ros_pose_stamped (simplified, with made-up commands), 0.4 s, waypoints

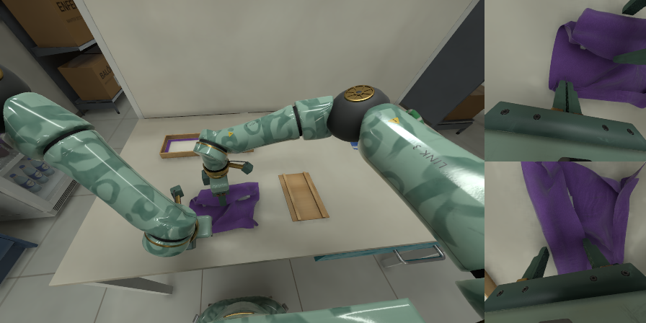R 456 33 832, -1 0 -100, -99 -11 1, 66. L 348 108 820, 31 1 -95, 1 -100 0, 2. Base. Head -6 49. Camera 169 -8 1309, 66 -6 -75, -10 -100 0
right_pose: {position: {x: 0.4559, y: 0.0334, z: 0.8316}, orientation: {x: 0.743, y: -0.669, z: -0.001, w: 0.003}}
right_gripper: {position: 0.0661}
left_pose: {position: {x: 0.3481, y: 0.1083, z: 0.8195}, orientation: {x: -0.988, y: -0.002, z: -0.157, w: 0.002}}
left_gripper: {position: 0.0020}
base: {forward: 0.0000, left: 0.0000, turn_left: 0.000}
head: {pan: -0.097, tilt: 0.850}

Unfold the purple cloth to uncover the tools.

right_pose: {position: {x: 0.4564, y: 0.0334, z: 0.8235}, orientation: {x: 0.743, y: -0.669, z: -0.001, w: 0.003}}
left_pose: {position: {x: 0.3483, y: 0.1083, z: 0.8191}, orientation: {x: -0.988, y: -0.002, z: -0.157, w: 0.002}}
left_gripper: {position: 0.0015}
base: {forward: 0.0000, left: 0.0001, turn_left: 0.000}
